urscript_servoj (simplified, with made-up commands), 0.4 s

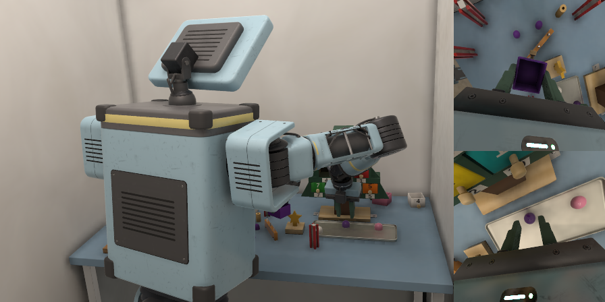R joints 100 36 -121 89 -101 50 -127, 533 -228 56, 26 3 -96, 12 -99 0, 34. L joints 93 -9 -100 84 -98 99 -13, 359 -68 126, 8 30 -95, 96 -28 0, 49. Torso joints 516. Base. Camera -937 -794 765, 78 55 -28, 55 -83 -8
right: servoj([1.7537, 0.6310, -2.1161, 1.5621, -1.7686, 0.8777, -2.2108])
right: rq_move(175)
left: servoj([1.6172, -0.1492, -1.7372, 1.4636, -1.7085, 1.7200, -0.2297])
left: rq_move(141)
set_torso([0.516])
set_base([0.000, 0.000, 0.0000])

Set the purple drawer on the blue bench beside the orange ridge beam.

left: servoj([1.5385, -0.2447, -1.7448, 1.3853, -1.6810, 1.7293, 0.0662])
left: rq_move(155)
set_base([0.000, 0.000, 0.0001])
